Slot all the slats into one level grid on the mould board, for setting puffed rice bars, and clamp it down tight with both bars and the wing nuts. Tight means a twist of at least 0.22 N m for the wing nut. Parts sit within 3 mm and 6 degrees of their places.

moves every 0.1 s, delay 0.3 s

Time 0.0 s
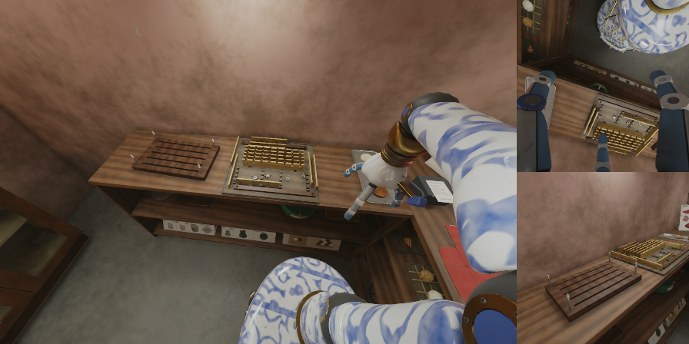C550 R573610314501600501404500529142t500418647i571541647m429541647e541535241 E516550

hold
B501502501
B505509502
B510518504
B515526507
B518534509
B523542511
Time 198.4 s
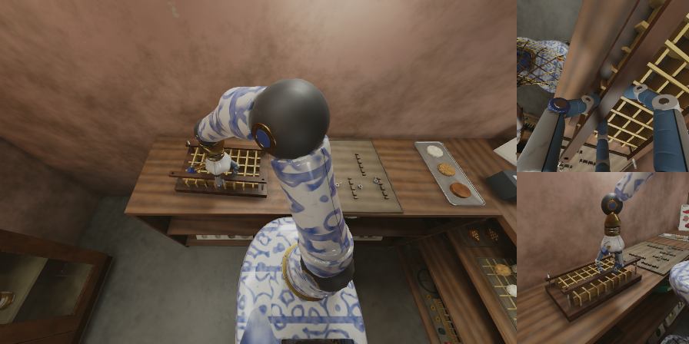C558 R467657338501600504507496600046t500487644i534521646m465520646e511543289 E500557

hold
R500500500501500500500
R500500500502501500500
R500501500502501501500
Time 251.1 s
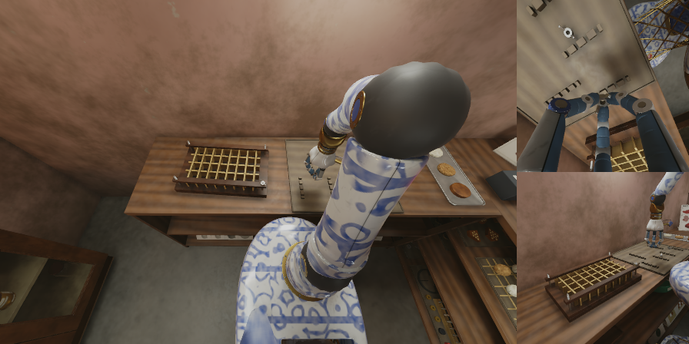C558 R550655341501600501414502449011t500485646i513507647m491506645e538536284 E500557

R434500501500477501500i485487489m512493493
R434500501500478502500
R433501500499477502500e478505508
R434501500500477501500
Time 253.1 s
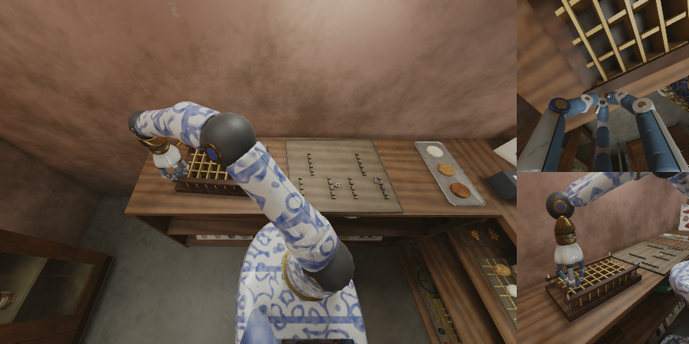C558 R420654343500600500550500414011t500485646i513506646m491505646e486567303 E500557

hold
Rt501514493m509494495
hold
hold
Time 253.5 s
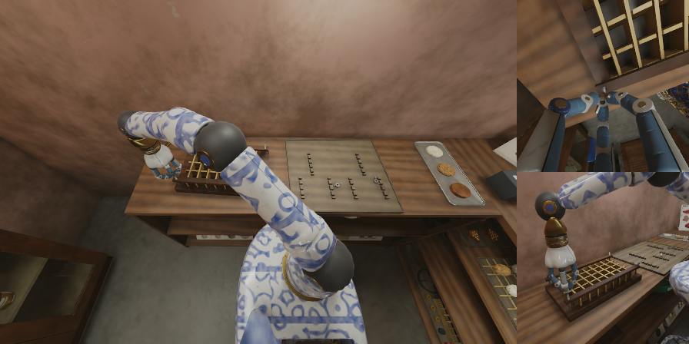C558 R416654342499600500554500416011t500485646i513506646m491505646e484570304 E500557

hold
hold
R501500500
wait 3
R501501500501500500500
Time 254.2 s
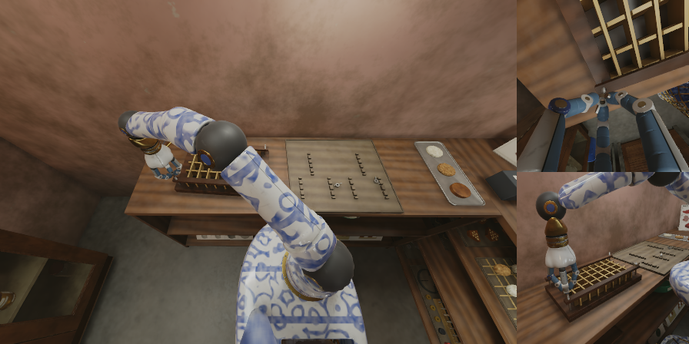C558 R416654343499600500554501416011t500485646i513506646m491505646e484570304 E500557

R502503501502500498500t501514493m508494495
R502504501503500497500
R501504501
R501504499
R501504500
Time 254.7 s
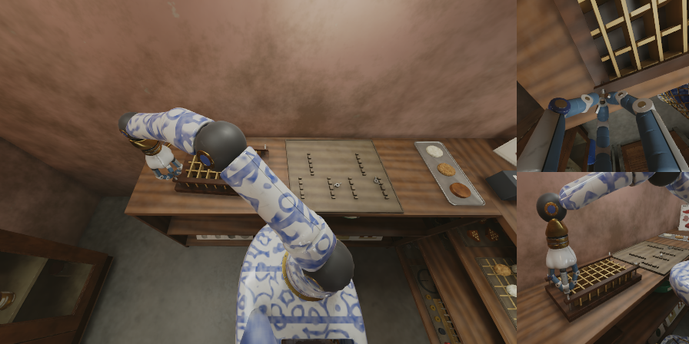C558 R417656343501600503554501416011t500485646i513506646m491505646e483570303 E500557

R500505500
R500505500
R500505499t501514493m507495496
R500507499
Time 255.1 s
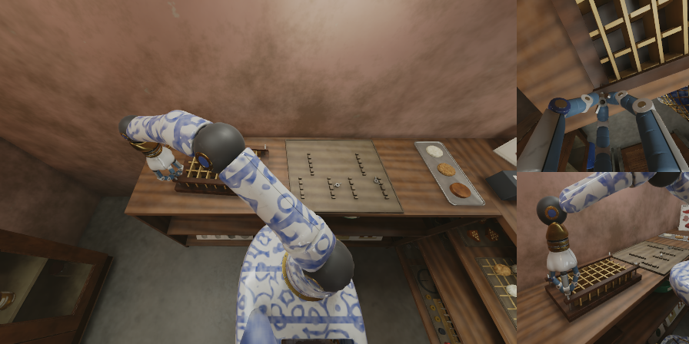C558 R417658343502600503554502416011t500485646i513506646m491505646e483571303 E500557

R500499500
Rt501514493
R500500500t501514493
Rt501514493
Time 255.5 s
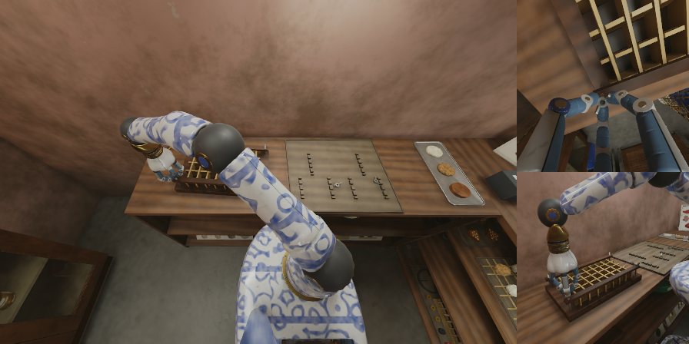C558 R417658343502600503554502416011t500485646i513506646m491505645e483571303 E500557

Rt501514493
Rt501514493
Rt501514493m506495497
R500498499t501514493
R500497499t501514493i485486490
R499497498501500499500t501514492m507495496
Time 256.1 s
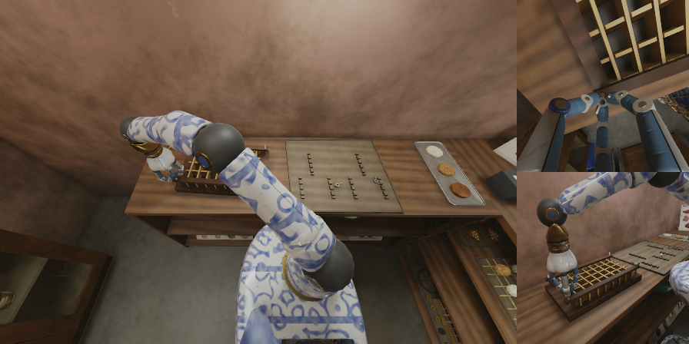C558 R417658343502600503554502416011t500485646i513506646m491505646e483571303 E500557

R498499498501500498500t501514493
R499503498501500498500t501514493i485486489
R500505500t501514493
R500505500
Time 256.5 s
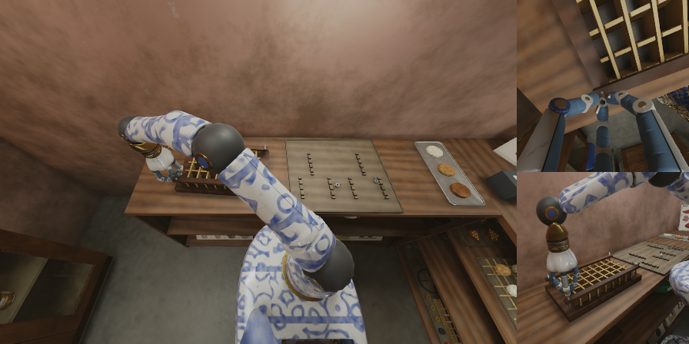C558 R417657342503600504554502416011t500485646i513506646m490505646e482571302 E500557

R500506500t501514493
R500500500t501514493
hold
hold
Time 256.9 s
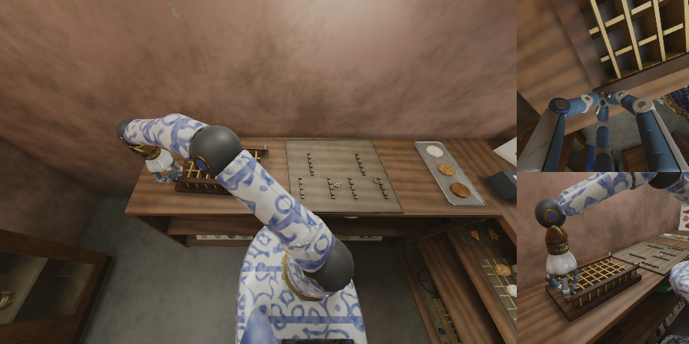C558 R416659342504600504554501416011t500485646i513506646m490505646e481572302 E500557

hold
hold
hold
hold
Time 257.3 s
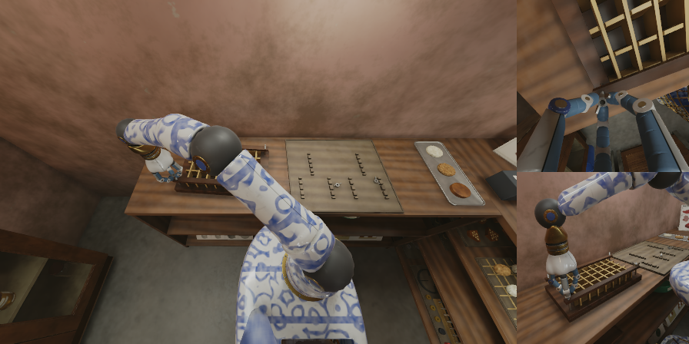C558 R416658342504600504554501416011t500485646i513506646m490505646e481572302 E500557

R501498500
R501497500
R500497500499500500500
R500499501498500501500
R500502501
R500504500
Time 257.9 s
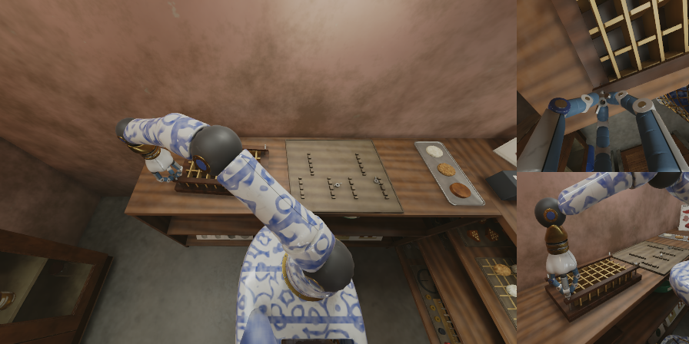C558 R416657342504600504554501416011t500485646i513506646m490505646e482572302 E500557

R500506499
R500507499
R500498500
hold
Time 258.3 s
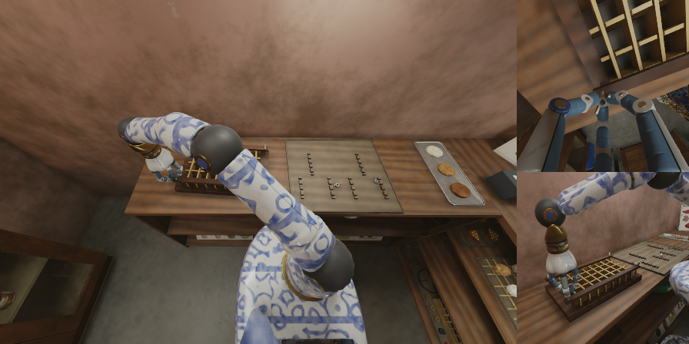C558 R416658342503600503554501416011t500485646i513506646m491505646e482572303 E500557

hold
hold
hold
hold
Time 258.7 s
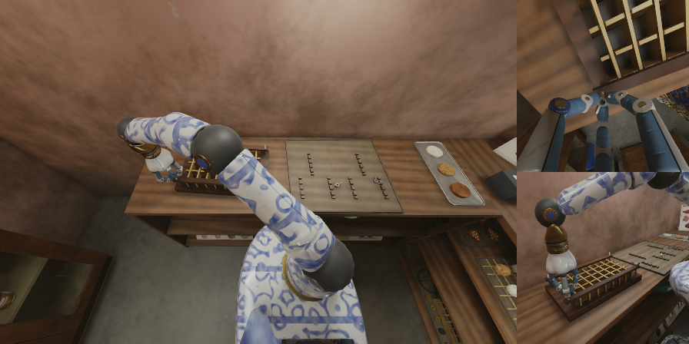C558 R416658342503600503554500416011t500485646i513506646m491505646e482572303 E500557

R500500500t501514493i485486489m506496497
R500501500t501514493
Rt501514493
R500501500t501514493
R500501500t501514493
R500502500t501514493
R501502500t501514493
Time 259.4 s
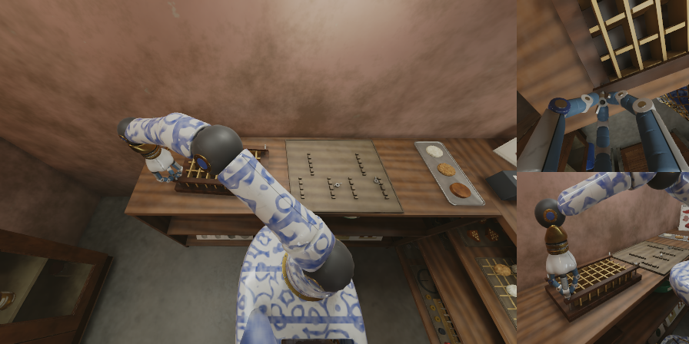C558 R416658342503600503554500416011t500485646i513506646m490506646e482572303 E500557

R501502500t501514493
Rt501514493
R500501500t501514492
R500502500t501514493
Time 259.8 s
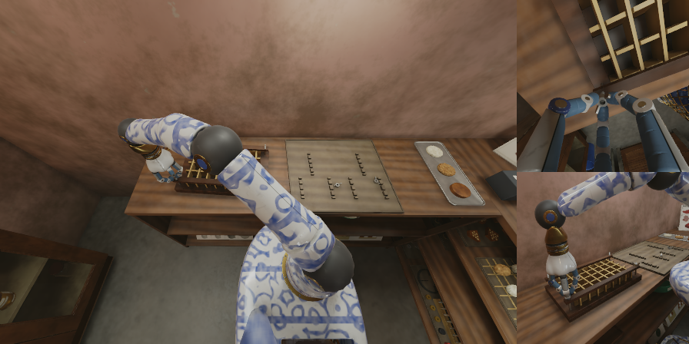C558 R416659342503600503554500416011t500485646i513506646m490506646e482572303 E500557

Rt501514493
R500501500t501514493
R500501500
R500502500
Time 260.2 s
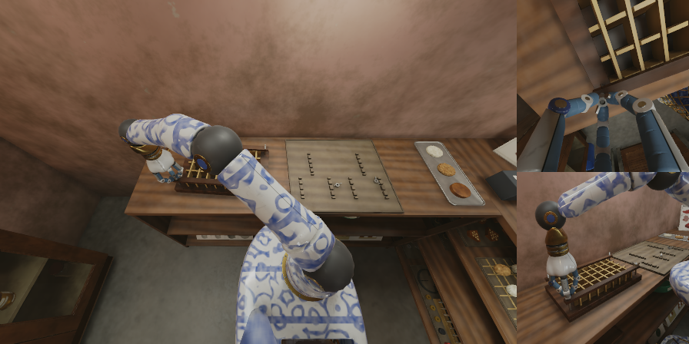C558 R416660342503600503554500416011t500485646i513506646m490506646e482573303 E500557

hold
R501501500
R501501500t501514493m506495496
R500501500t501514493
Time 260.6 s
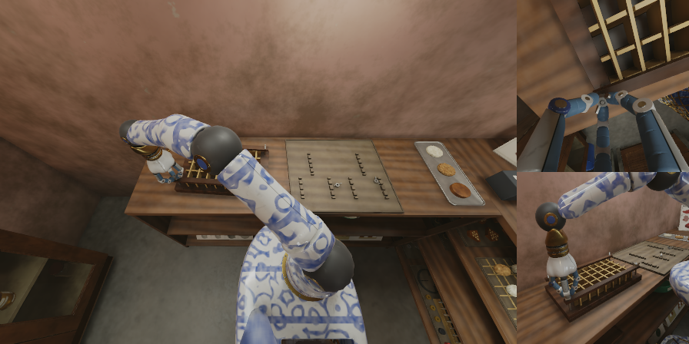C558 R416661342503600503554500416011t500485646i513506646m490506646e481573303 E500557

R500502500t501514493
Rt501514493m506495497
R501501500t501514493
Rt501514493
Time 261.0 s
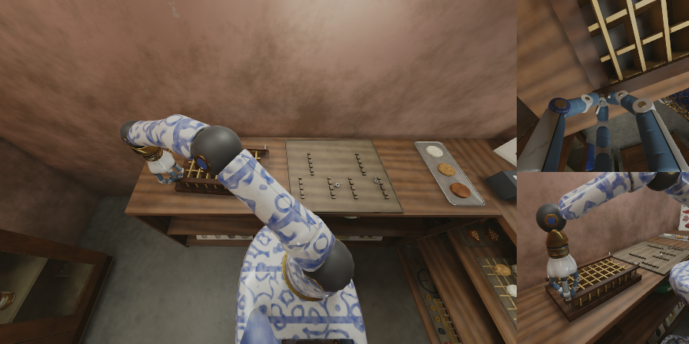C558 R416661342503600503554500416011t500485646i513506646m490505646e481573303 E500557

Rt501514493
Rt501514493
R501502500t501514493
Rt501514493
R500502500t501514493
Rt501514493
Rt501514493
Rt501514493
R501500501t501514493
Rt501514493i486486490
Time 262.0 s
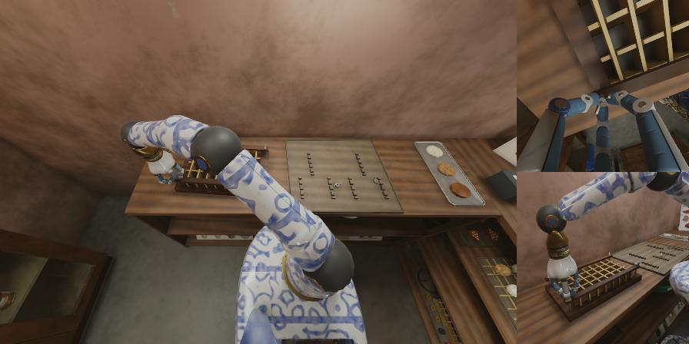C558 R416662342503600503554501416011t500485646i513506646m490505646e481573303 E500557

R500500500
R501498499
R501499500
R501500500t501514493
R501501500t501514493
R500502500t501514493
R500502500t501514493
R501502500t501514493
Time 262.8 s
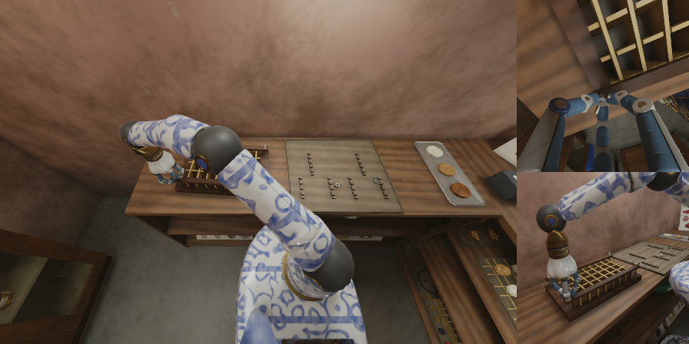C558 R416662342503600503554501416011t500485646i513506646m490505646e481573303 E500557

R501501499t501514493
R499500499t501514493
R500500501t501514493
R501501501t501514493
Rt501514493
R501502501t501514493
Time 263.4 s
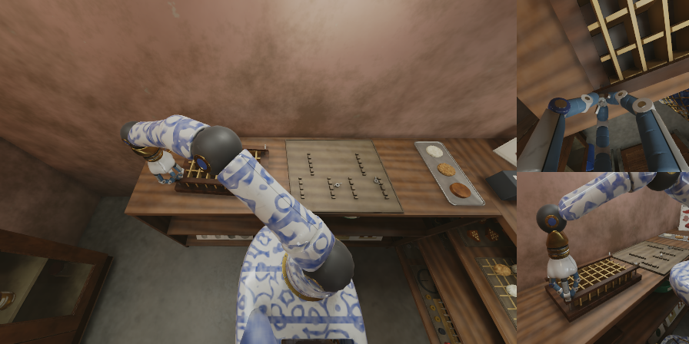C558 R416662342503600503554501416011t500485646i513506646m490505646e481573303 E500557

R500502500t501514493
Rt501514493
R500500502t501514493
R499500502t501514493
R499500501t501514493
R501498502t501514493m507495496
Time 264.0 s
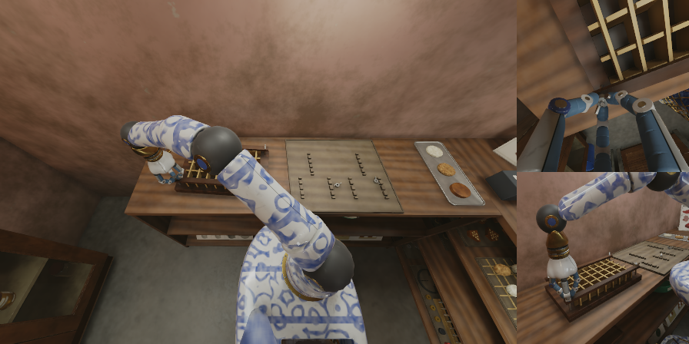C558 R416662342503600503554500416011t500485646i513506646m490505646e481573304 E500557

R501499502t501514493
R501500501t501514493
R501501500t501514493
Rt501514493
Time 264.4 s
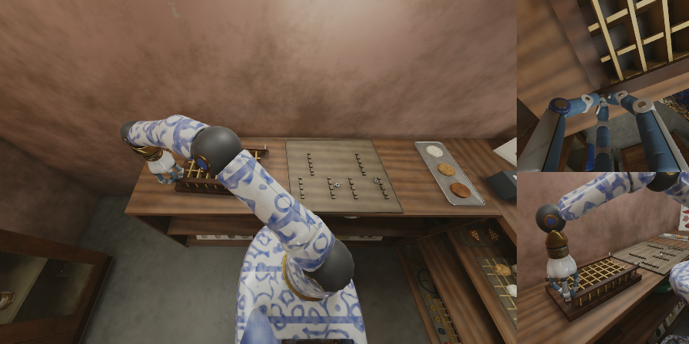C558 R416661342503600502554500416011t500485646i513506646m490506647e481573304 E500557

R501502500t501514493
R501502501t501514493
R502500502t501514493
R502500500t501514493
R501500499t501514493
R501501499t501514493
Rt501514493
R501502499t501514493
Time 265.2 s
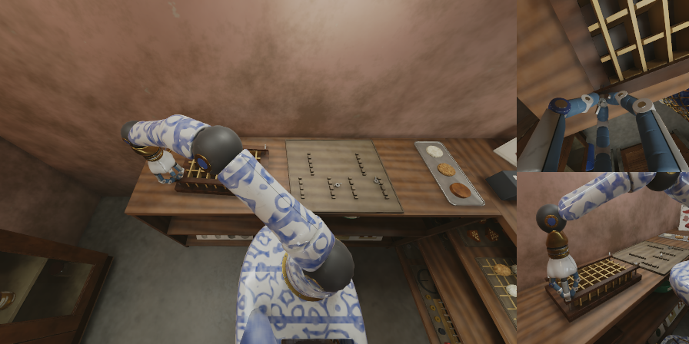C558 R416662342503600503554501416011t500485646i513506646m490506646e482573304 E500557

R501502500t501514493
R502500499t501514492
Rt501514492
R500501499t501515492
Rt501515493
R500502500t501515493
Rt501515493
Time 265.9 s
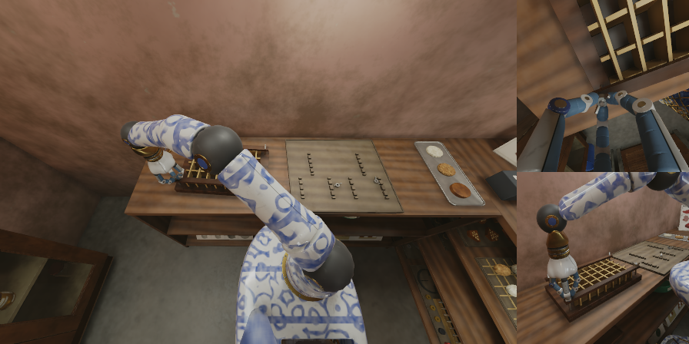C558 R416662342503600503554501416011t500484646i513505646m490505646e482573303 E500557

R501502499t501515492
R501500498t501515492
Rt501515492
R501500498t501515492
R500499498t501515492
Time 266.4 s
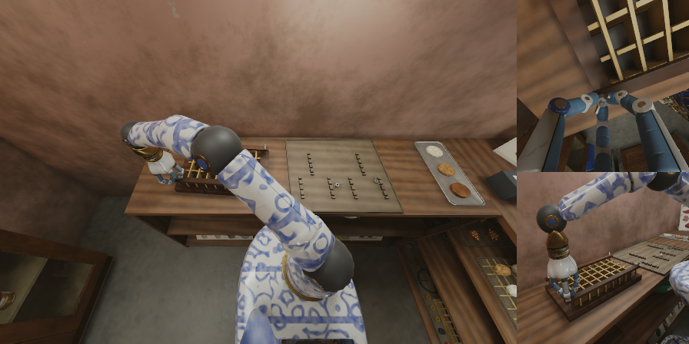C558 R416662342503600503554501416011t500484646i513505646m490505646e482573303 E500557

Rt501515492
R500500499t501515492
R500501499t501515492
R500502499t501515492
Rt501515492
R500502498t501515492
R499501497t501515492
R499500499t501515493
R499500500t501515493
R499501500t501515493
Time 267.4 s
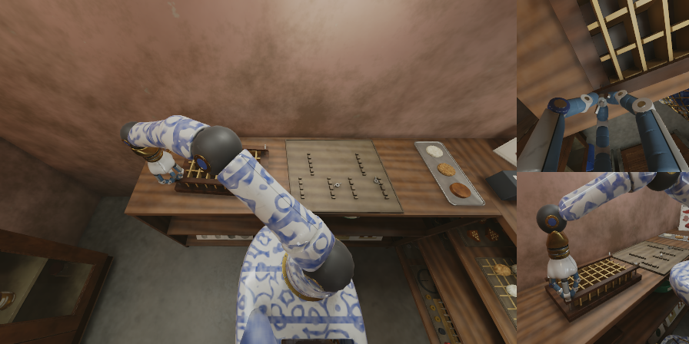C558 R416662342503600503554501416011t500484646i513505646m491505646e481573303 E500557

Rt501515492i486487490m506496496
R500502500t501515492
Rt501515492
R498501499t501514493
R499500500t501514493
Rt501514493
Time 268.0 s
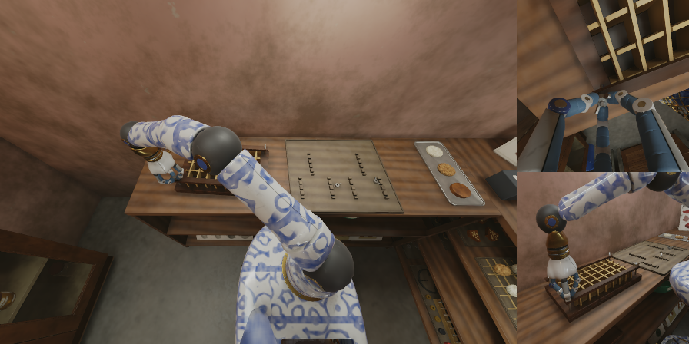C558 R416662342503600503554501416011t500485646i513505646m491505646e481573304 E500557

Rt501514493
R500501501t501514493
R500502501t501514493
R499502500t501514493m506495497
R498500501t501514493
R499500501t501514493
R500501501t501514492
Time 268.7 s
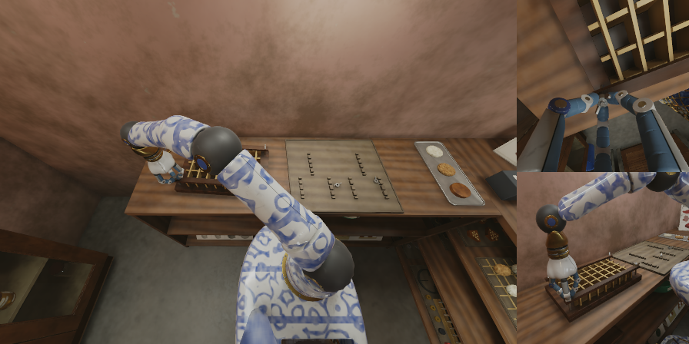C558 R416662342503600503554501416011t500485646i513506646m491505646e481574304 E500557

R501501501t501513493
Rt501513493
R500502501t501513493
R500501501t501513493
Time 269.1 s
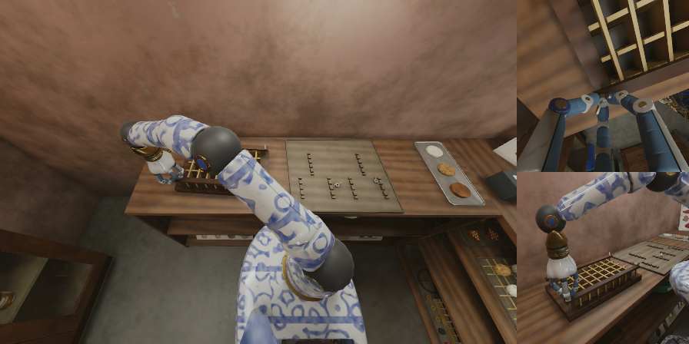C558 R416662342503600503554500416011t500486646i513506646m490506646e481574304 E500557

R500500502t501513493
Rt501513493
R500500501t501513493
R501501500t501513493
Rt501513493
R500502501t501513493
R500501502t501513493
R501500503t501513493
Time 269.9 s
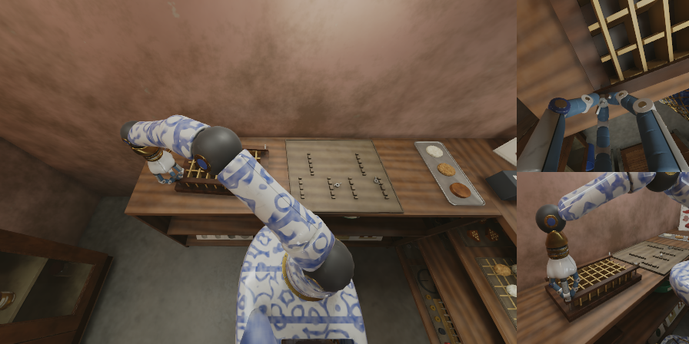C558 R416662342503600503554501416011t500485646i513506646m490506646e481573304 E500557

R501500501t501513494
Rt501513494m507494496
R501501501t501513493
R501502501t501513493
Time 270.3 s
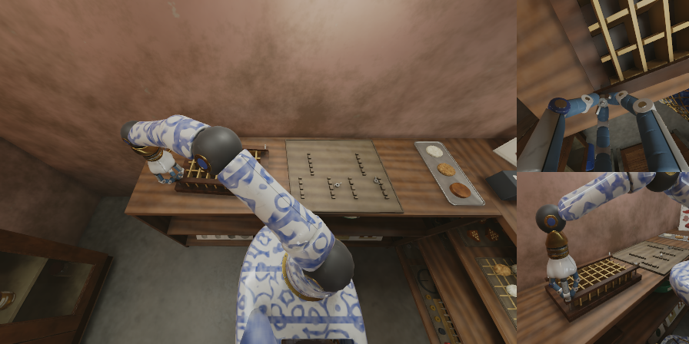C558 R416662342503600502554500416011t500486646i513507646m490506646e481574304 E500557

R501502500t501513493
R501502501t501513493
R502500502t501513493
Rt501513494
R501501501t501513493
Rt501514493
R501502500t501514493
Rt501514493
R501501501t501514493
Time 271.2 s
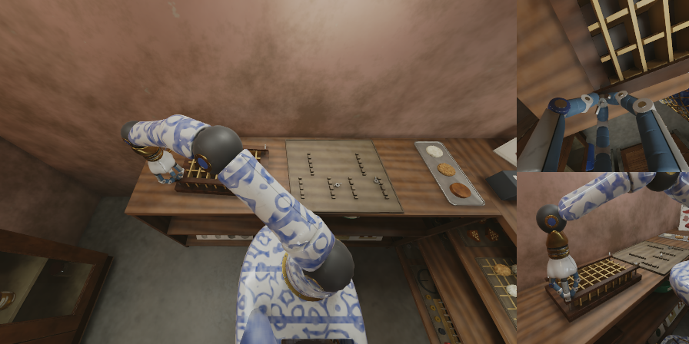C558 R416662342503600503554501416011t500485646i513506646m490505646e482573304 E500557

R502500501500500500500t501514493
Rt501514493
R501501500t501514493
R501502500t501514493
Rt501514493
Rt501514493
R503501500t501514493
R502500500t501514493
R501501500t501514493
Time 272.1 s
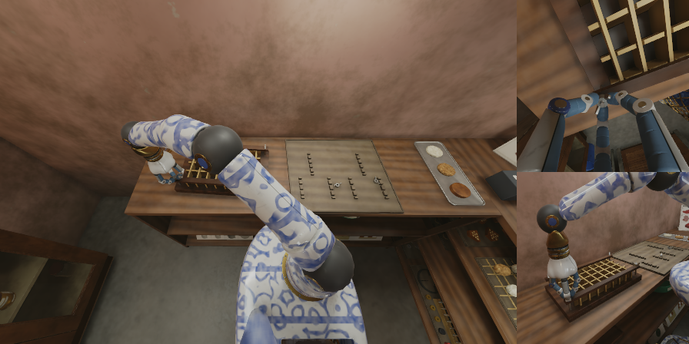C558 R416662342503600503554501416011t500485646i513506646m490505646e482573304 E500557

Rt501514493
R501502500t501514493
Rt501514493
Rt501514493
R502501500t501514493i487487491
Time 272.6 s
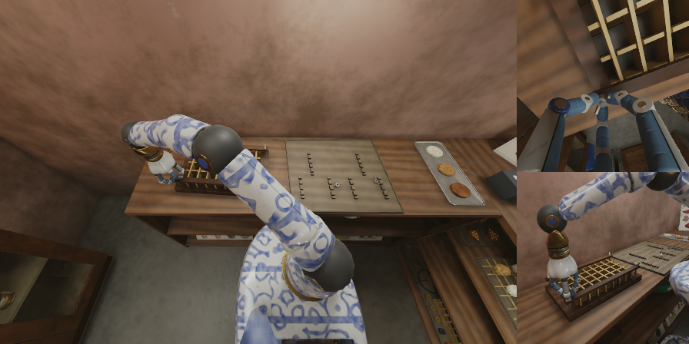C558 R416662342503600503554501416011t500485646i513506646m490505646e482573304 E500557

Rt501514493
R501501499t501514493
Rt501514493
Rt501514493
R501502500t501514493
R502501499t501514493
R502500498t501514493
R501500499t501514493
R500501499t501515493
R500502499t501515493
Rt501515493m507496496
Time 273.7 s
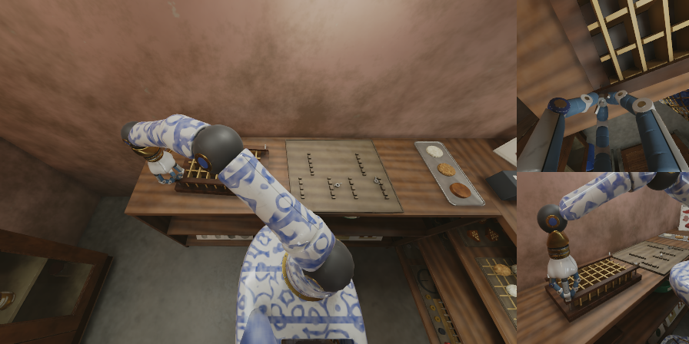C558 R416662342503600503554501416011t500484646i513505646m490505646e482573304 E500557

R501502499t501515493
R501501498t501515493
Rt501515493
R500501499t501515492
Rt501515492
Rt501515492
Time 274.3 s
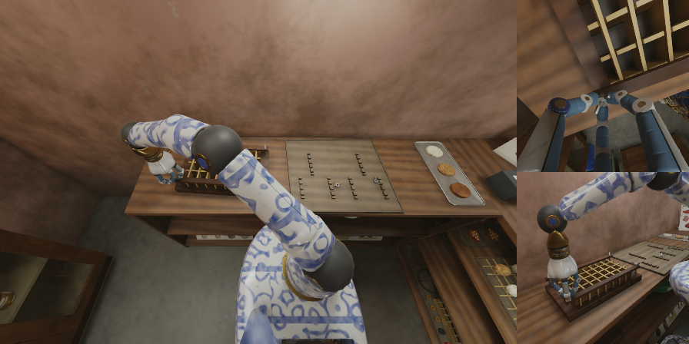C558 R416662342503600503554501416011t500484647i513505646m491505646e482573303 E500557

R500502499t501515493
Rt501515493
R500501498t501515493
R500500498t501515493
R500500499t501515492
R500501500t501515492
R500502500t501515492
Rt501515493
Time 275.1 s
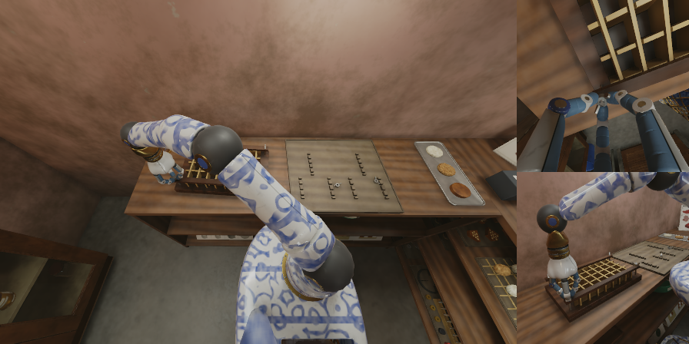C558 R416662342503600503554501416011t500484646i513505646m491505646e482573303 E500557

R500502498t501514493
R500501497t501514493
R499500498t501515493
R499501500t501515493
Rt501515493
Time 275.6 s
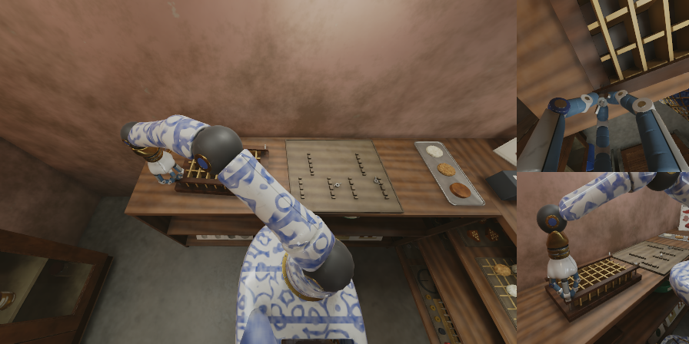C558 R416662342503600503554501416011t500484646i513505646m491505646e482573303 E500557

Rt501514493
R500502500t501514493
Rt501514493
R498500499t501514493
R497500498t501514493
R498500498t501514493
R497498499t501515492
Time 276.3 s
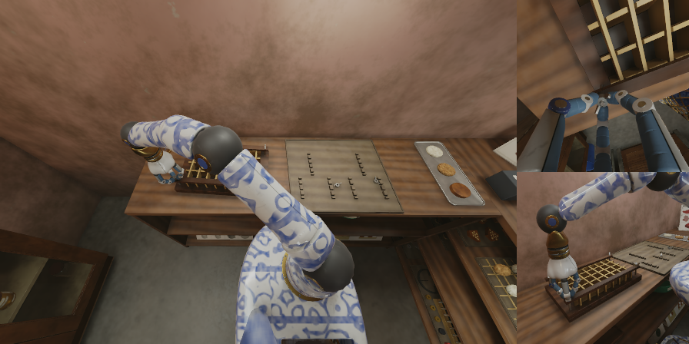C558 R416662342503600503554501416011t500485646i513506646m491505646e481573304 E500557

R498498499t501514493m505495497
R499500500t501515492i485487490
Rt501514493
R499501500t501514493
